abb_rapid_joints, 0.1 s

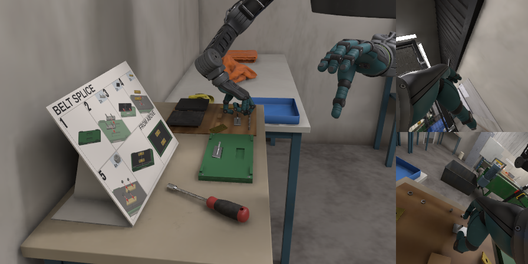R joints 2 56 -36 109 83 -80 -100, 272 -253 18, -1 -1 -100, -63 77 0, 21, tips 17 22 106, 17 72 108, 7 43 74, -10 40 66. L joints -9 46 -15 130 -44 -53 78, 539 325 299, 79 22 -57, -55 -15 -82, 96, tips 15 12 123, 21 -106 124, 4 -106 125, -13 -107 122. Torso joints 552. Base. Camera 1045 698 479, -49 -78 -39, -84 54 -2
T_ROB_R: MoveAbsJ [2.0,55.8,-36.2,108.9,82.9,-80.5,-100.2], vmax, fine, tool0;
T_ROB_R: g_MoveTo 20.7;
T_ROB_R: Set_thumb [16.7,22.0,106.3];
T_ROB_R: Set_index [16.7,72.1,108.0];
T_ROB_R: Set_middle [6.6,43.3,73.6];
T_ROB_R: Set_ring [-9.9,40.3,65.8];
T_ROB_L: MoveAbsJ [-9.4,45.6,-14.6,129.5,-44.1,-52.6,78.3], vmax, fine, tool0;
T_ROB_L: g_MoveTo 96.0;
T_ROB_L: Set_thumb [15.0,12.0,123.1];
T_ROB_L: Set_index [21.1,-105.7,124.2];
T_ROB_L: Set_middle [4.0,-106.2,125.3];
T_ROB_L: Set_ring [-12.5,-106.9,121.6];
Set_torso [551.9];
Set_base [0.0,0.0,0.0];

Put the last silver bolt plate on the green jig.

T_ROB_R: MoveAbsJ [1.8,56.1,-36.0,109.3,83.1,-80.5,-100.1], vmax, fine, tool0;
T_ROB_R: g_MoveTo 21.0;
T_ROB_R: Set_thumb [16.6,21.8,106.3];
T_ROB_R: Set_index [16.8,72.1,108.0];
T_ROB_R: Set_middle [6.6,43.3,73.7];
T_ROB_R: Set_ring [-9.8,40.3,66.0];
T_ROB_L: Set_thumb [15.0,11.9,123.1];
T_ROB_L: Set_index [21.1,-105.6,124.2];
Set_base [-0.1,-0.1,0.0];
